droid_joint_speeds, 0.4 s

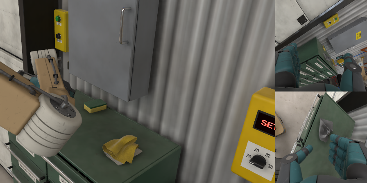R joints -9 56 118 49 -68 42, 455 -430 132, 50 6 -86, 82 -36 45, 59, tips 0 -44 180, 43 41 184, 14 41 184, -14 41 184, -43 41 184. L joints 33 17 32 115 -74 35, 646 132 100, 42 -91 -3, -44 -24 87, 156, tips 0 96 180, 43 -93 184, 14 -93 184, -14 -93 184, -43 -93 184. Torso joints 740. Camera -474 -667 634, 91 -8 -40, -4 -99 9

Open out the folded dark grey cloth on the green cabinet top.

[0.69, -0.52, -0.51, -0.15, -0.87, -0.72, 0.66, 0.000, 0.007, 0.000, 0.000, -0.003, 0.000, 0.000, -0.003, 0.000, 0.000, -0.003, 0.000, 0.000, -0.003, 0.000, -0.03, 0.00, 0.05, 0.00, 0.01, 0.02, 0.00, 0.000, 0.000, 0.000, 0.000, 0.000, 0.000, 0.000, 0.000, 0.000, 0.000, 0.000, 0.000, 0.000, 0.000, 0.000, 0.000]
